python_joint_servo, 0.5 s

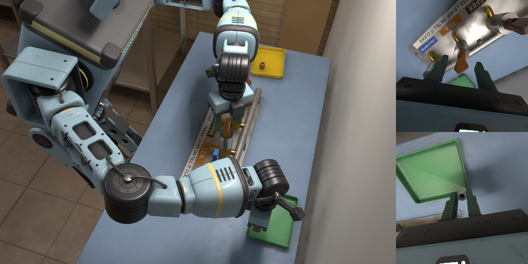R joints 114 42 -95 74 90 -82 35, 605 -318 75, 0 0 -100, -6 -100 0, 19. L joints 124 -2 -91 79 -82 90 -151, 468 -90 177, 0 0 -100, 79 62 0, 56. Torso joints 407. Base. Camera 573 -822 1033, -16 61 -77, 97 26 0
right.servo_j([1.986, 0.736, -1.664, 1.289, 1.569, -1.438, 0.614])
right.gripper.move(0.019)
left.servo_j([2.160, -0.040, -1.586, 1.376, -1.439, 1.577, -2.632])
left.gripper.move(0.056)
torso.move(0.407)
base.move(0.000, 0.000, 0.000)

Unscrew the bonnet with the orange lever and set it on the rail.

right.gripper.move(0.009)
left.servo_j([2.074, -0.035, -1.641, 1.395, -1.513, 1.503, -2.772])
